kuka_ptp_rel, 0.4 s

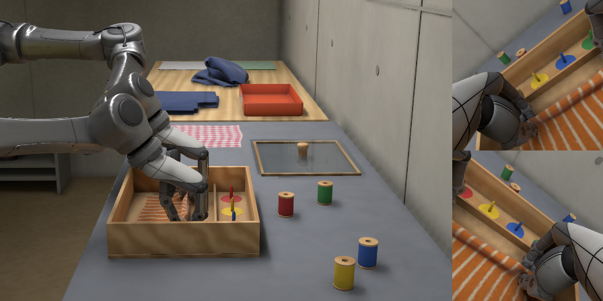R joints 46 82 -55 118 52 -57 59, 637 -395 28, 0 0 -100, 100 0 0, 0, tips 17 43 133, 24 59 134, 7 54 136, -11 51 132. L joints 95 7 -90 83 56 -79 104, 636 -223 30, 1 0 -100, -100 -1 -1, 0, tips 17 -43 133, 24 -60 133, 7 -55 137, -11 -52 132. Torso joints 599. Base. Camera 692 -1438 480, 2 96 -28, 100 -2 0

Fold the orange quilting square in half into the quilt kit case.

R: PTP_REL {A1 0.22, A2 -0.39, A3 -0.05, A4 -0.28, A5 -0.03, A6 -0.22, A7 -0.06}
L: PTP_REL {A1 -0.07, A2 0.02, A3 -0.02, A4 -0.21, A5 -0.03, A6 0.15, A7 -0.19}
